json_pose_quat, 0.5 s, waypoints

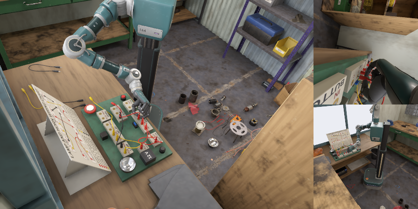R 473 70 845, 84 -12 -52, 13 99 0, 0, tips 18 36 105, 21 57 108, 7 44 63, -10 42 56, -22 41 51. Base. Camera 1211 182 1791, -67 -3 -74, -19 97 14
{"arm": {"position": [0.473, 0.070, 0.845], "rotation": [0.486, 0.059, 0.871, -0.033], "gripper": 0.000, "thumb": [0.018, 0.036, 0.105], "index": [0.021, 0.057, 0.108], "middle": [0.007, 0.044, 0.063], "ring": [-0.010, 0.042, 0.056], "little": [-0.022, 0.041, 0.051]}, "base": [0.000, 0.000, 0.000]}

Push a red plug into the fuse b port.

{"arm": {"position": [0.472, 0.069, 0.844], "rotation": [0.486, 0.058, 0.872, -0.034], "thumb": [0.019, 0.050, 0.098], "index": [0.022, 0.043, 0.099], "ring": [-0.011, 0.043, 0.056], "little": [-0.021, 0.042, 0.051]}}
